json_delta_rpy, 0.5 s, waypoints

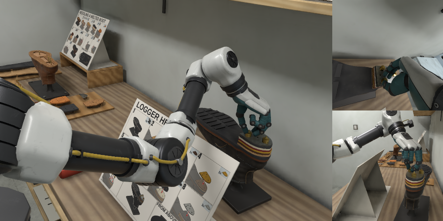R 498 -593 241, 1 -1 -100, 6 -100 1, 11, tips 15 36 123, 23 62 125, 6 62 125, -10 40 63, -22 40 57. Base. Camera -270 -427 658, 89 9 -44, 12 -99 4

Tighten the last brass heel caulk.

{"arm": {"position": {"x": -1.5, "y": 2.1, "z": -4.9}, "rotation": {"roll": 0.6, "pitch": 0.6, "yaw": 58.6}, "grip": 0.23, "thumb": {"thumb_x": -0.4, "thumb_y": -7.5, "thumb_z": 1.7}, "index": {"index_x": 0.0, "index_y": 2.4, "index_z": 0.4}, "middle": {"middle_x": -0.1, "middle_y": 2.9, "middle_z": 0.2}, "ring": {"ring_x": 0.0, "ring_y": 0.0, "ring_z": 2.8}, "little": {"little_x": 0.4, "little_y": -1.0, "little_z": 3.3}}, "base": {"forward": -0.1, "left": 0.0, "turn_left": 0.0}}
